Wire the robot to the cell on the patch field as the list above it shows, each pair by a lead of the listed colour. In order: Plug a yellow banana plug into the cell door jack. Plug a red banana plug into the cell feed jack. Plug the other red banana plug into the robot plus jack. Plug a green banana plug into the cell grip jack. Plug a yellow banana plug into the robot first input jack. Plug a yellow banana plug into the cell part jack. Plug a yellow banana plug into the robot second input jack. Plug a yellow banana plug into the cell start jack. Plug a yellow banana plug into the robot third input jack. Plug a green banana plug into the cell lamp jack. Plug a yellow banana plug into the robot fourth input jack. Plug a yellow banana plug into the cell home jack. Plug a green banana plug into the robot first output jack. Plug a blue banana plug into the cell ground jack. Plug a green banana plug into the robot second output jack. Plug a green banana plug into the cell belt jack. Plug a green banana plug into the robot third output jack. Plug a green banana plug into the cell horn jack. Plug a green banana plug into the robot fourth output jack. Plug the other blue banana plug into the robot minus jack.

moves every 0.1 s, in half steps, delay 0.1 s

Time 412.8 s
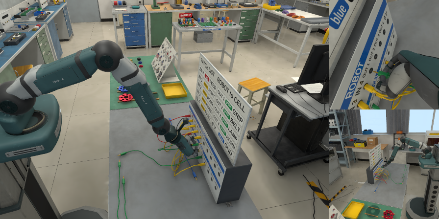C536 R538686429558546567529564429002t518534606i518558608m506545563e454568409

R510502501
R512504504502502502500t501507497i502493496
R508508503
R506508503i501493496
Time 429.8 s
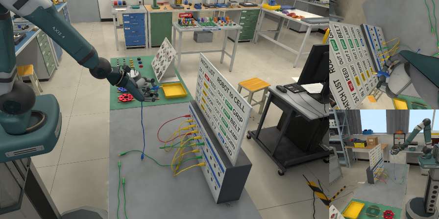C536 R492613431586509551509595470002t518535606i522557608m507545563e388516399

R508518388503532510500
R504516389505532509500t502510495
R502514391505532509500
R498512391505532509500
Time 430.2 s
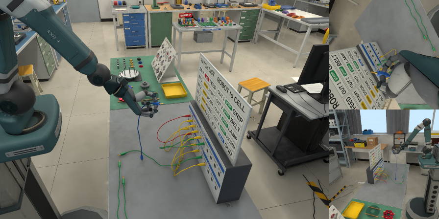C536 R494617409594514532495596472002t518535606i522557608m507545563e388516397

R498514391503532508500
R496516388503532508500
R494516388505532509500
R492518388505532507500
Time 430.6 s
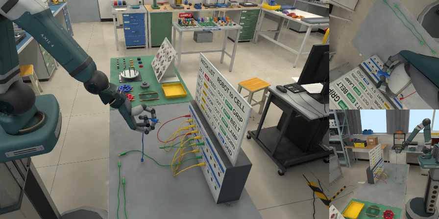C536 R493620388597519512484596477002t518535606i522557608m507545563e390516395

R494526388501528506500
R496540388493522503500
R504564391482508499500
R511586395470496496500
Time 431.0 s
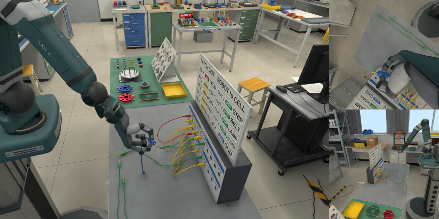C536 R492627366597522495477595480002t518535606i522557608m507545563e400518389

R515600399462488496500
R515604411460484498500
R524610445461478502500t503511495
R535614485463470505500
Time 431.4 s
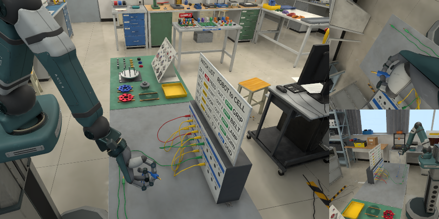C536 R496647349598520499482587455001t518535606i522557608m507545563e424532376

R543604535470464510500
R546590571478460513500
R545578592482460514500
R544576597484460512500
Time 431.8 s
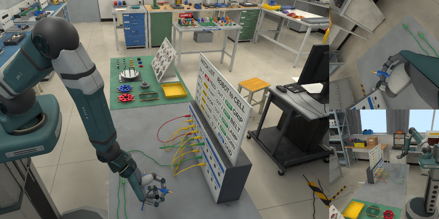C536 R504667358594529519490576436001t519535606i522557608m507545563e441548376

R546576598484460512500
R548578602484458514500
R548574602484460512500
R548572600484460512500
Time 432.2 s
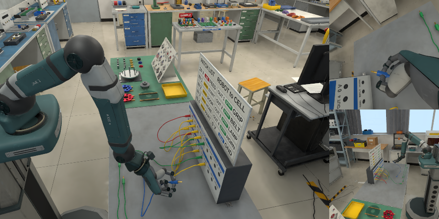C536 R513683378582540541503568427001t519535606i522557608m507545563e451560384

R548574598484460510500
R550576598484462510500
R556570587487468508500
R566562572491476507500
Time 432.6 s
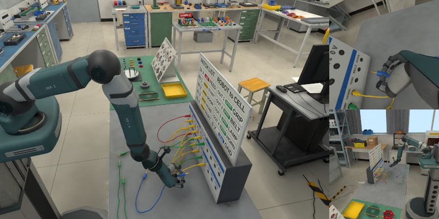C536 R523699398566550555519561423001t519535606i522557608m507545563e457574394

R573550551495484503500
R572538533497490504500
R562524517
R545514509
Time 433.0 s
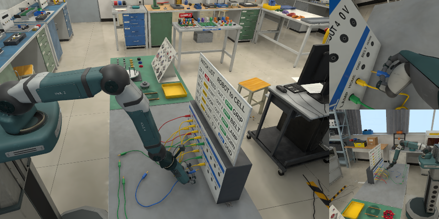C536 R537709408558554560525559423001t519535606i522557608m507545563e460586398

R528506502
R514502498t503509495i499491494
Rt501505497i498494496
Rt501504498i498495497
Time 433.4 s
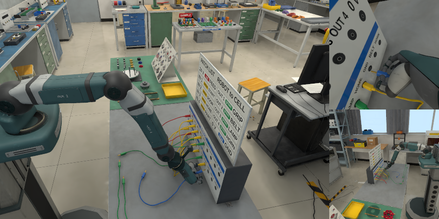C536 R542710408558554560525559423002t520535606i521557608m507545563e461589398

hold
Ri500496498
hold
hold
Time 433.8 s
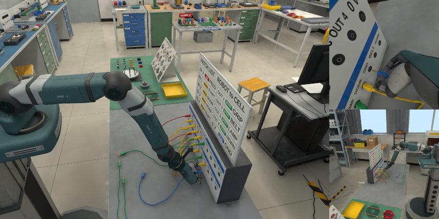C536 R542710408558554560525559423002t520534606i518557608m507545563e461589398

hold
R500500502
hold
hold
hold
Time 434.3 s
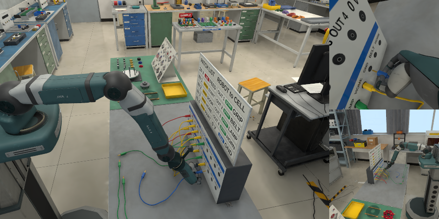C536 R542710409558554560525559423002t520534606i518557608m507545563e461589399

R507498495493492495500t500507497i501495498
R513498492487486492500i501495497
R513502494t500508496i501494497
R508506497496496497500
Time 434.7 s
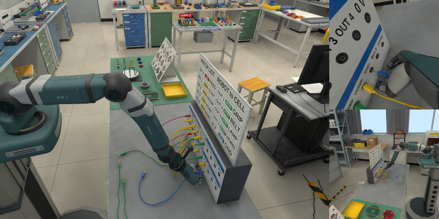C536 R544710407556556561532553422002t519534606i518557608m507545563e461590398

R506506499
R506506501
R504506501
R504504501
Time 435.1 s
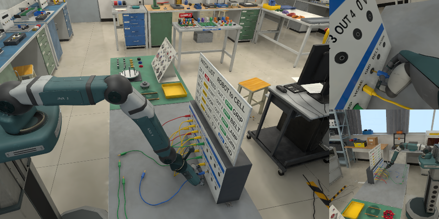C536 R545712408556556561532553422002t519534606i518557608m507545563e461592398

R504500499499500506500
R504494499500500514500
R504490499499500518500
R502490498499500520500
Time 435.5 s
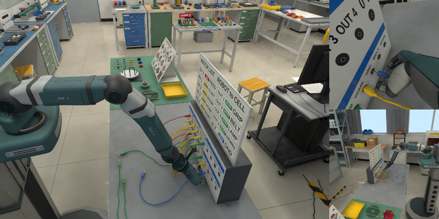C536 R546711407552560561528555421002t519534606i518557608m507545563e461591398

R502490498499500518500
R504492501500500514500t500508496i501492496
R504496501i501493497
R502498500t501509496i502492496
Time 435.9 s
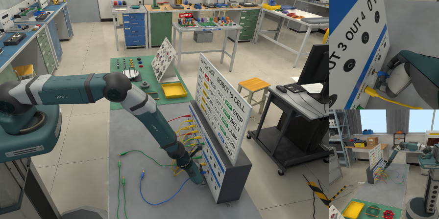C536 R546710407546565561523557421002t518534606i518557608m507545563e461590398

Rt501510495i502490495
Rt501512494i502489494
Rt501513493i502488492
R504500503t502514493i503487492
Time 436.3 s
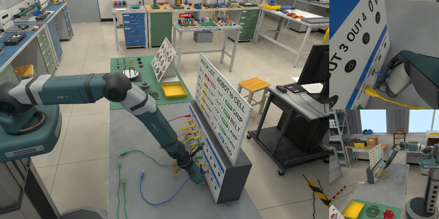C536 R546710407546565561523557421002t518534606i518557609m507545563e461590398

R509498507504504501500t502516491i503485490
R513496510506508501500t503518490i504483489
R517496511506508501500t502518490
R519494509
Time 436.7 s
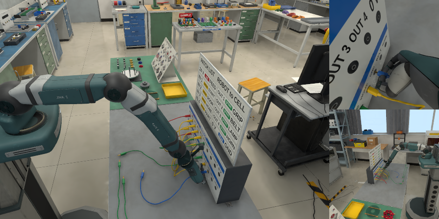C536 R547710409548564560519560422002t519535606i518558609m507545563e461590398

R519494507502502498500
R521492507
R521492505
R520494503
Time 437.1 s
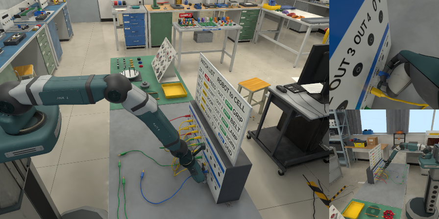C536 R549710409549563560518561422001t517536606i518559609m507545563e461592399

R518496503
R516498502
R514498504
R513496506
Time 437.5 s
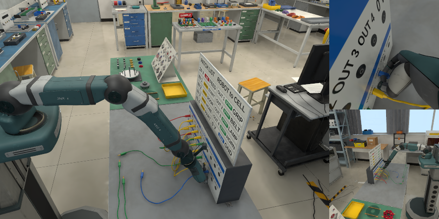C536 R550710409549563560518560422001t516535606i518558609m507545563e461593399

hold
R509496505
R502498502
R498498502
hold
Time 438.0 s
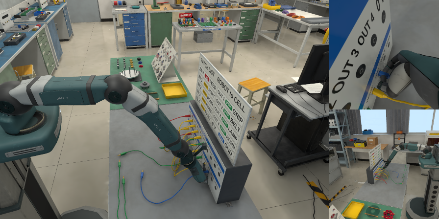C536 R550710409549563560518560422001t517535606i518558609m507545563e461592399

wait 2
Rt502509496i502490495
Rt499500500i500499500
Rt500498500i500502500
Rt500495502i500504500
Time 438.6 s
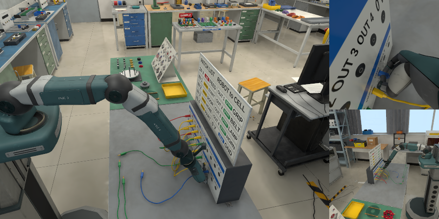C536 R549710409549563561519560422002t517535606i518559609m507545563e461592399

Rt500490501i499510499m500499503
Rt500492501i499510498m500499506
Ri499506498
Rt500499499i500501499m500500506
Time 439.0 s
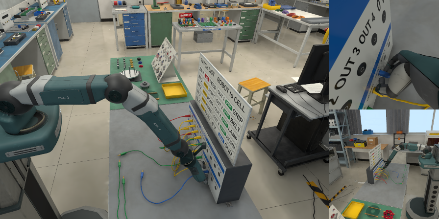C536 R550709410549563561519560422015t517527607i517569608m507544567e461592399

R491492495500500498500i500498500m500500506
R475478488501502496500
R454462483499500494500
R434452482495494491500m500500501
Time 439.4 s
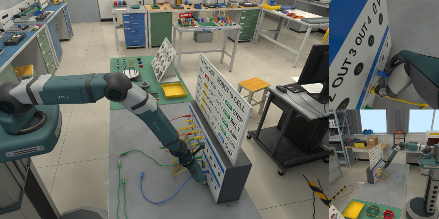C536 R546707408551562560519560422015t517526607i517568608m507544573e460585398

R415448486489486492500
R404446492484480496500
R397448499482476499500m500500501
R393454502482472499500
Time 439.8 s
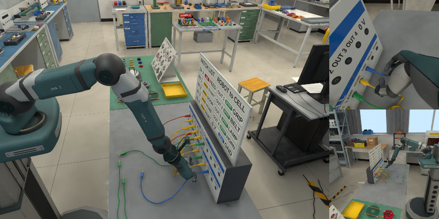C536 R529696405547564560530552420014t517526606i517568608m507544574e455567396

R390468506482472497500
R388482508480472497500
R389502512480470497500
R392518517481470495500
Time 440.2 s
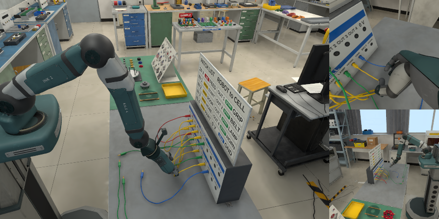C536 R506690405537572559546541421014t517526606i517568608m507544574e450557396

R398530519483472493500
R400534520483472493500
R400534518483470493500
R400534518481470493500
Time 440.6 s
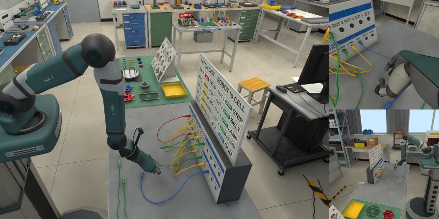C536 R484696408529578556564528428014t517526606i517568608m507544574e453562398

R398536517481470493500
R400536518483470493500
R400534518483470493500
R400536518481470491500
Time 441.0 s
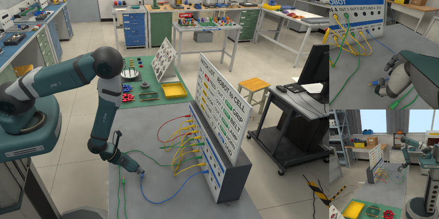C536 R464704411521584550579516440014t517527606i517568608m507544574e458576402

R398536517481468491500
R398534517481466491500
R411528515485470494500
R432522512489476494500
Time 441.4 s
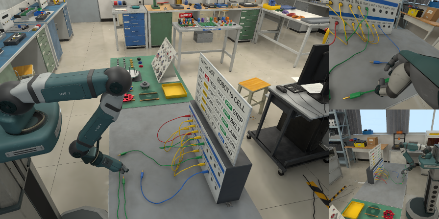C536 R443711413516589542591504459014t517527606i517568608m507544574e460596408

R460516508492486497500
R483508504498494498500
hold
R500500502
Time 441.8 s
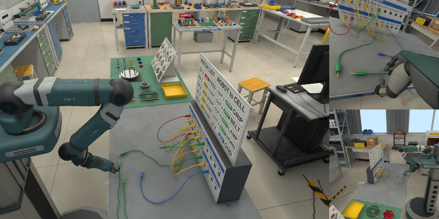C536 R436713414514591540594500467014t517526606i517568608m507544574e460603410

hold
R506508511498494502500t500501499i500498499
R516522531496484501500t501504499i501496499m500500498
R523530548496476501500t500501500i500499500m499500500
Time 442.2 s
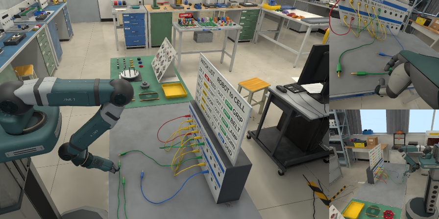C536 R436714416513591540595500469014t517527606i517567607m507544574e459602414

R526532556496476501500t500503499i500498499m500500498
R525532552496478501500t500499501i500501501m500500501
R520530541498484500500
R515530533498488500500
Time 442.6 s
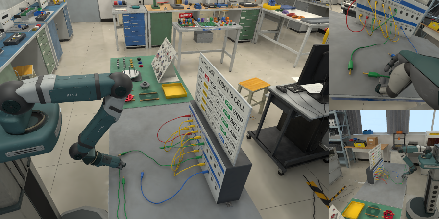C536 R441721426506592538599500485011t517529606i518566607m506544573e457602424

R509528524500492500500
R504522515
R501512506500498500500
R502502502
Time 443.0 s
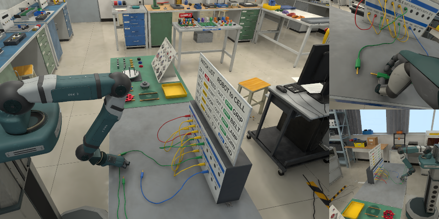C536 R443726431504592539599500490012t517528607i518566608m506544574e455604427

hold
hold
Rt500505500i500495500
R498500500
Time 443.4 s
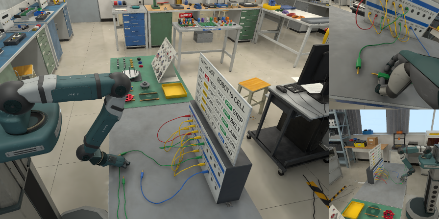C536 R443726431504592538600500490011t517529607i518565608m506544574e455604427

Ri500495500
Ri500497500
Rt500501500
Rt500498500
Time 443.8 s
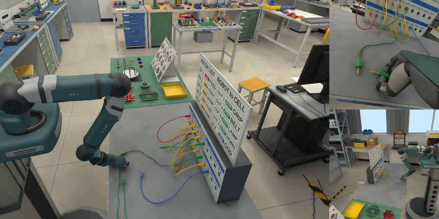C536 R443727431504592539600500490004t517533607i518561608m506544574e455604427

Rt501500498i501497498m500500499
Rt501503497i501494497m500500497
Rt501505497i501494497
Rt500500501i500500501m500500501
R504500501506506499500t500501500i500499500m500500501
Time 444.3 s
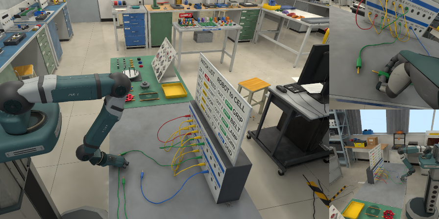C536 R443727431504592539600500490002t518534605i519558607m506544572e455604427

R512502502517518496500t499502499i500498499m500500497
R520504503529528494500t499502499i500498499m500500497
R525506506540534492500m500500497
R527504506540532490500t500500501m500500498
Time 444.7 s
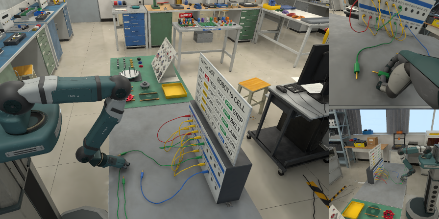C536 R446727432512586550597500477002t518534605i518558607m507544570e455610426

R523504505534526489500i500499500m500500499
R518504503524516491500
Rm500500502
R504502501
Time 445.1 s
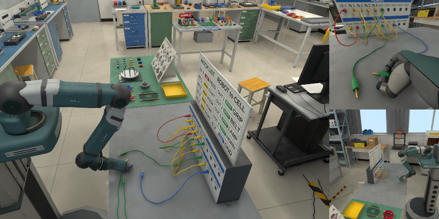C536 R451727433526572564592500462002t518534606i518558607m507544568e455617425

R502502500500500500500m500500503
hold
Rt500503499i501497499
R500502500t500507497i501494497m499500500
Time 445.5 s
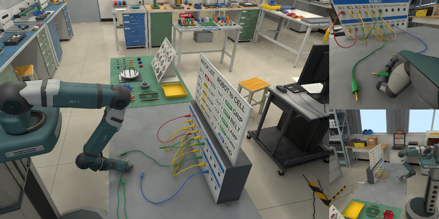C536 R451726433527572564592500461002t518533606i518558607m507543570e455617425

Rt501510495i502491495m500501498
Rt501511495i502490495m500500497
Rm500500497
Rm500500497
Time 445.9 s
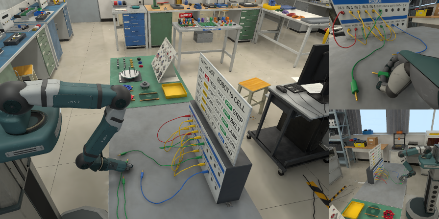C536 R451727433527572564592500461001t518534606i520557607m507544568e455617425

R500502502m500500497
Rm500500497
hold
R500500500
R498488498502502500500i500490494m500501499
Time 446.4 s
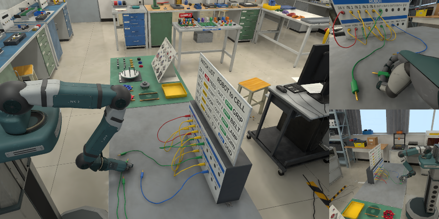C536 R451727433527572564592500462001t518535606i520557608m506544564e455617425

R498472498508506501500
R500456500514508502500
R500444502516510502500
R500446502516510500500
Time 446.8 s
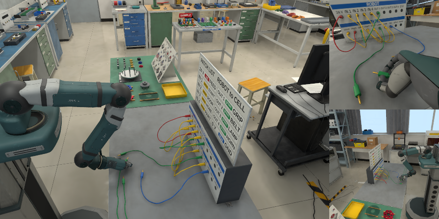C536 R451720433529568568591504458002t518534607i518557608m506545563e455611425

R500456500514508500500
R500474498508506501500
R502488500504502501500
hold
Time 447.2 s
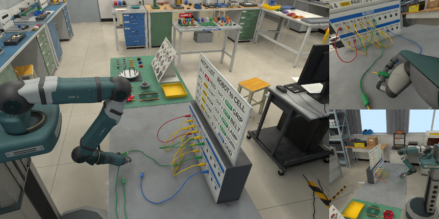C536 R451712433532563571588508453002t518534607i518557608m506545563e456607425

R500500500
hold
R502498502502500500500
R506482515512504504500
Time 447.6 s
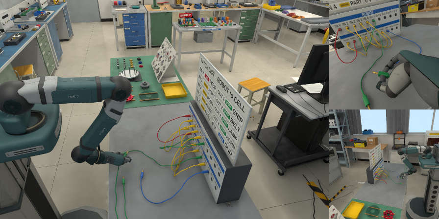C536 R451712433532562571588508453002t518534607i518557608m506545563e456607425

R512460530523508509500
R521438548536512515500
R528420559546516519500
R531408567549518521500
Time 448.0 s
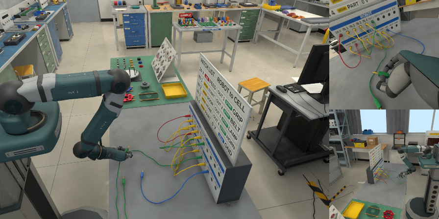C536 R454702441533550580584524451002t518534607i518557608m506545563e453593432

R530402569549516521500
R532394571547516521500
R534392572544514519500
R536386572540510516500
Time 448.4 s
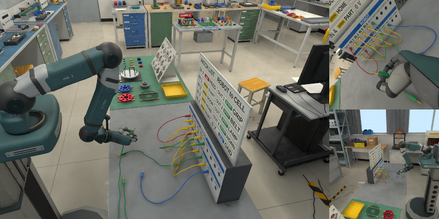C536 R461681455537526589572552455002t518534607i518557608m506545563e443568438

R532386571537508511500
R530386573533504509500
R529388575531502507500
R531390579531502507500
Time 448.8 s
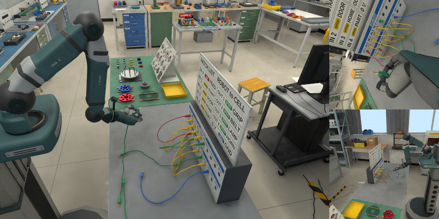C536 R468657470540507591565568466002t518534607i518557608m506545563e429546436

R531390579529500506500
R531392579527500506500
R529396575523498505500
R530408573518498505500
